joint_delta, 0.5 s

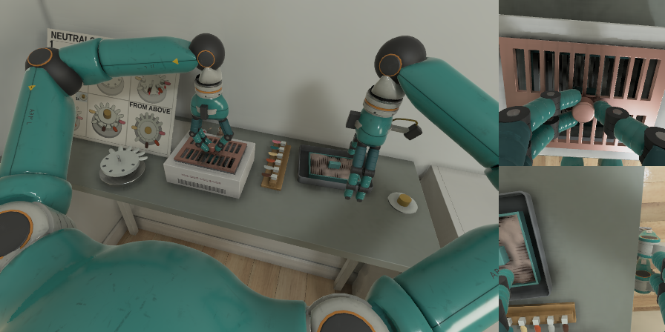R joints 141 84 -70 107 117 -109 -123, 466 -245 942, 0 0 -100, -100 -3 0, 126, tips 0 -75 146, 12 74 146, -12 74 146. L joints 146 62 -83 100 -65 96 -17, 498 100 891, 0 0 -100, 5 -100 0, 11, tips 0 18 145, 12 -9 146, -12 -10 146. Torso joints 242. Base. Camera -19 -130 1326, 73 17 -67, 28 -96 6

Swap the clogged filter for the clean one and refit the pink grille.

Rt500500500i500500500m500499500 L494502499508496494503489t500481492i500514493m500519491
